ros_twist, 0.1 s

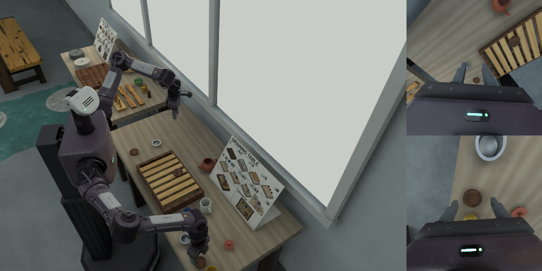R 498 -429 61, 0 0 -100, 69 73 0, 77. L 465 294 314, 0 0 -100, -28 -96 0, 37. Base. Camera 436 -1082 1440, 10 72 -69, 99 -14 -1

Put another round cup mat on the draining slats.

right_twist: {linear: {x: 0.007, y: -0.039, z: -0.041}, angular: {x: 0.00, y: 0.00, z: 0.00}}
right_gripper: {position: 0.077}
left_twist: {linear: {x: 0.000, y: 0.000, z: 0.000}, angular: {x: 0.00, y: 0.00, z: 0.00}}
left_gripper: {position: 0.037}
cmd_vel: {linear: {x: 0.000, y: 0.000}, angular: {z: 0.00}}
